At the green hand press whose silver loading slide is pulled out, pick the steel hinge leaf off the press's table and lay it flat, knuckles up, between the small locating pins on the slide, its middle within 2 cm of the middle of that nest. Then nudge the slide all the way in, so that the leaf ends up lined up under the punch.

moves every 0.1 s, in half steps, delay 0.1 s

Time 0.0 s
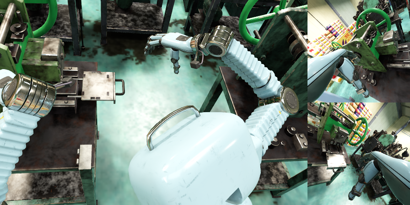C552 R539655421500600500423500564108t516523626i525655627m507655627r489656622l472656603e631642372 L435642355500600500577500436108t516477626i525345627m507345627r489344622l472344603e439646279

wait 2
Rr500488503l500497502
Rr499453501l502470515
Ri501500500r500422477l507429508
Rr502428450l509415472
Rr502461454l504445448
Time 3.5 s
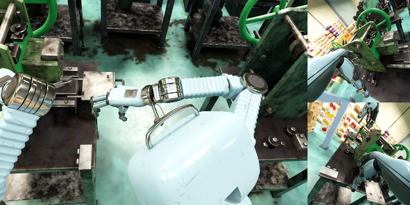C552 R496683373492600500401492513078t516542627i526637627m507637627r491563571l480561563e610649387 L435642355500600500577500436108t516477626i525345627m507345627r489344622l472344603e439645279

R449554448499482504500
R456556453500484503500
R461556460500486503500
R464554468500488503500
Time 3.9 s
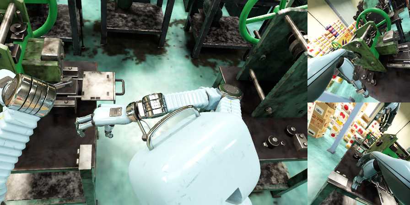C552 R486695362490600499400490499078t516542627i526637627m507637627r491563571l480561563e598666388 L435642355500600500577500436108t516477626i525345627m507345627r489344622l472344603e439645279

R472552474500492503500
R478550479500494503500
R484544484500496503500
R488536490
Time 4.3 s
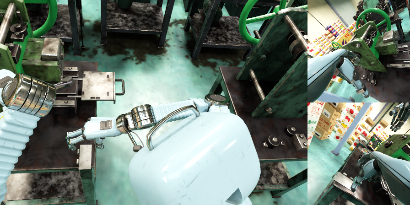C552 R479707356489599498401489492078t516542627i526637627m507637627r491563571l480561563e592676385 L435642355500600500577500436108t516477626i525345627m507345627r489344622l472344603e439645279

R491528492500498500500
R494520495
R497510497
hold
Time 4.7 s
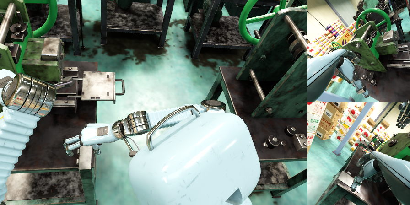C552 R477713354488599498401488491078t516542627i526637627m507637627r491563571l480561563e590681383 L435642355500600500577500436108t516477626i525345627m507345627r489344622l472344603e439645279

R500502500
hold
hold
hold
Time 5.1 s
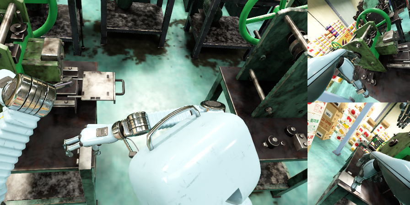C552 R477714354488599498401488491078t516542627i526637627m507637627r491563571l480561563e590681383 L435642355500600500577500436108t516477626i525345627m507345627r489344622l472344603e439646279

hold
R501502498
R501506498
R500508500
R502510501
R503512500
